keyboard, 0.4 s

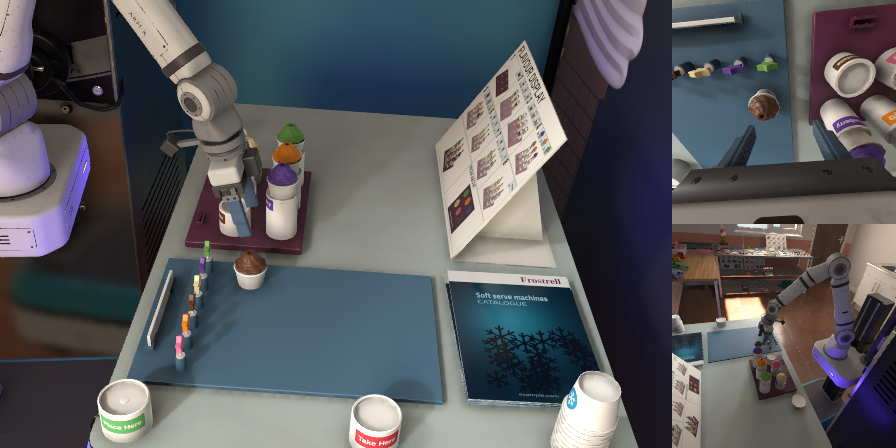R -103 731 1058, 26 97 0, 4 -1 100, 75. Camera 853, 3 57 82, 100 -6 0

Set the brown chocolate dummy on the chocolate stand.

> d4 f20 s26
